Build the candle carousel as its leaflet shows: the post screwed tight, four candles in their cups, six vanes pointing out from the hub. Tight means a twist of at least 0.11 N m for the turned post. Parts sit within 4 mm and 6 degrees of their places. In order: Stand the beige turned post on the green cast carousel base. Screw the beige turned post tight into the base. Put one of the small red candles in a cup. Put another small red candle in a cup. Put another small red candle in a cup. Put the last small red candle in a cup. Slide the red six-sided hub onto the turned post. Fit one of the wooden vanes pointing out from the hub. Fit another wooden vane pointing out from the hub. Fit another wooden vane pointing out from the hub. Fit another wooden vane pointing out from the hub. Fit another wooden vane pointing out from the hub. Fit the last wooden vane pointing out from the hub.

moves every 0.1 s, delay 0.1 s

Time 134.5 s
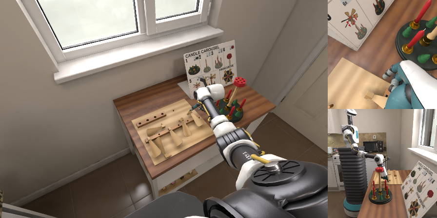C549 R545676406441581505571549550051t515502624i515592626m507544574r490540566l478539559e552611309 E472549

R500497499
hold
hold
hold
R495502499t500514501i500489500
R491507500
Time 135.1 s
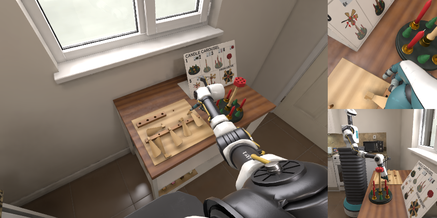C549 R545675406441581506572549550051t515502624i515591626m507544574r490540566l478539559e552611310 E472549

R488511500t500512500i500490500
R487512500t500508500i500489500
R489512499t500508500i500488500
R491510498t500509500i500492500
R495504498t500504500i500494500
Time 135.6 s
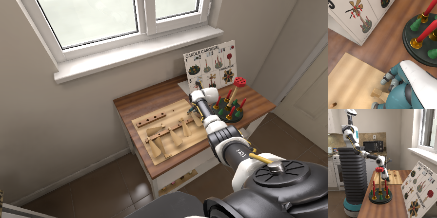C549 R540682406441581505571549550023t515520625i515572626m507544574r490540566l478539559e545610312 E472549

Rt501503499i501493499
Rt500503500i500497500
Rt501506499i501494499r500500499
Rt500502500i500501500r500501500
R499498499t500505500i500495500
